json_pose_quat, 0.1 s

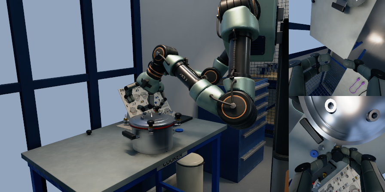R 557 -192 192, 1 0 -100, 86 51 0, 20, tips 0 -19 144, 12 17 146, -12 18 146. L 437 282 319, 58 0 -81, -81 0 -58, 25, tips 0 22 130, 12 -20 131, -12 -20 130. Base. Camera -45 1125 556, 45 -87 -20, -89 -45 -4
{"right": {"position": [0.557, -0.192, 0.192], "rotation": [0.003, 0.493, 0.870, -0.001], "gripper": 0.020, "thumb": [0.000, -0.019, 0.144], "index": [0.012, 0.017, 0.146], "middle": [-0.012, 0.018, 0.146]}, "left": {"position": [0.437, 0.282, 0.319], "rotation": [0.215, -0.673, 0.674, -0.217], "gripper": 0.025, "thumb": [0.000, 0.022, 0.130], "index": [0.012, -0.020, 0.131], "middle": [-0.012, -0.020, 0.130]}, "base": [0.000, 0.000, 0.000]}

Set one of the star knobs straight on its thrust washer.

{"right": {"position": [0.557, -0.192, 0.189], "rotation": [0.003, 0.494, 0.869, -0.001], "gripper": 0.004, "thumb": [0.000, 0.003, 0.135], "index": [0.012, -0.002, 0.139], "middle": [-0.012, -0.001, 0.140]}, "left": {"rotation": [0.215, -0.672, 0.674, -0.217], "index": [0.012, -0.021, 0.130]}, "base": [0.000, 0.000, 0.001]}
